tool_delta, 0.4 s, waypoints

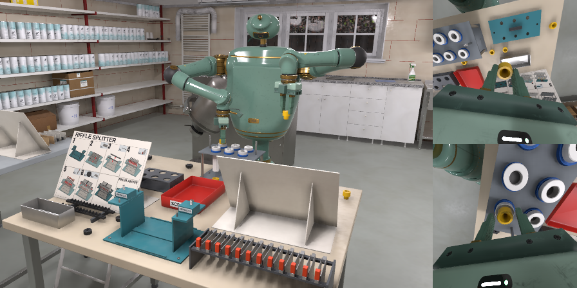R 35 481 1781, 0 100 0, 7 0 -100, 46. L 303 289 1557, 0 100 0, 66 0 -75, 30. Base. Camera 663, 0 27 96, 100 -1 0

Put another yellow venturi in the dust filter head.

R498504454502499516500 L500500500500500500496
